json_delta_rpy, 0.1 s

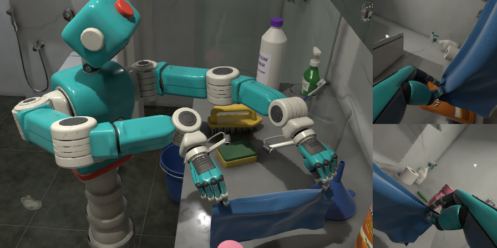R 484 14 154, 54 0 -84, 76 -43 49, 0, tips 10 27 80, 12 36 82, 4 30 42, -7 28 37, -14 28 33. L 577 188 155, 54 -1 -84, -77 41 -49, 0, tips 10 -27 81, 11 -37 82, 4 -30 41, -7 -28 37, -14 -28 34. Camera 789 -336 654, -62 53 -58, 65 76 1

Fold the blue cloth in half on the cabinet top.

{"left": {"position": {"x": 0.0, "y": -1.1, "z": 0.2}}}
